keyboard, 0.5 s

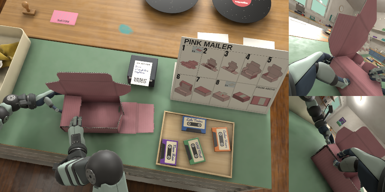R -261 1037 278, -8 91 42, -17 -42 89, 27, tips 16 50 98, 16 89 104, 3 90 105, -11 90 102. L -323 1044 397, 86 29 -42, -42 -7 -91, 70, tips 14 -5 105, 16 -88 105, 4 -87 107, -11 -90 102. Base. Camera 1100, 1 92 38, 100 -1 0

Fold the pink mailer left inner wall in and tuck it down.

R> z15 thumb 12 -9 0 index 5 -7 3 L> x1 thumb 1 2 0
